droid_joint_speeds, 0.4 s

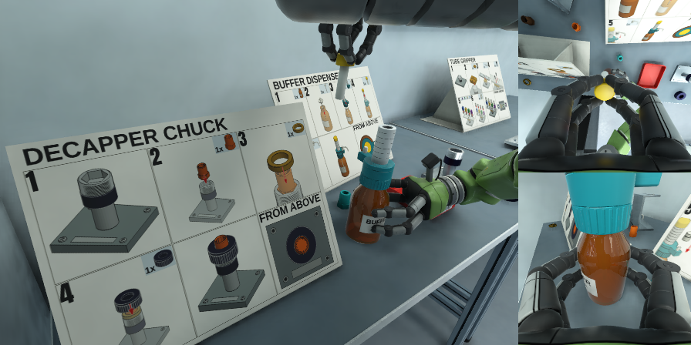R joints 60 -25 37 47 117 -142 15, 312 -186 64, 45 87 -20, 89 -46 0, 61, tips 19 -39 147, 18 38 146, -18 38 146, -18 -39 146. L joints -48 7 86 23 114 155 -107, 403 -158 343, 1 0 -100, 3 -100 0, 1, tips 19 8 145, 18 -10 146, -18 -9 146, -18 9 146. Torso joints 831. Base. Camera 36 292 402, 71 -53 -46, -58 -81 3

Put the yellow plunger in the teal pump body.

[0.00, 0.00, 0.00, 0.00, 0.00, 0.00, 0.00, 0.63, 0.000, 0.000, 0.000, 0.000, 0.000, 0.000, 0.000, 0.000, 0.000, 0.000, 0.000, 0.000, -0.25, -0.22, 0.19, 0.03, 0.01, -0.01, -0.13, 1.00, 0.000, 0.000, 0.000, 0.000, 0.000, 0.000, 0.000, 0.000, 0.000, 0.000, 0.000, 0.000, 0.000, 0.000, 0.000, 0.000]
